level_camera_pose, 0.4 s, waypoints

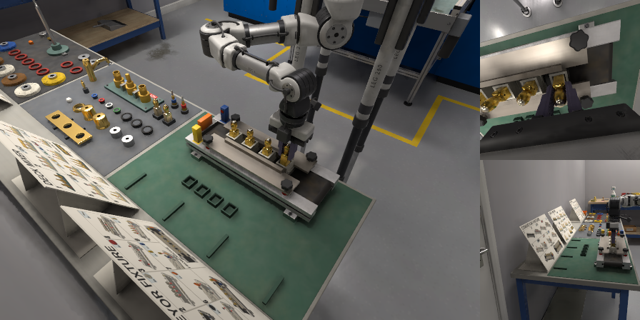R 134 581 573, 0 100 0, 78 0 -63, 21. Base. Camera 715, 0 73 69, 100 0 0
R533645393500600500578500437021 B500500500

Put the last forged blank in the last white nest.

R533648393500600500578500437000
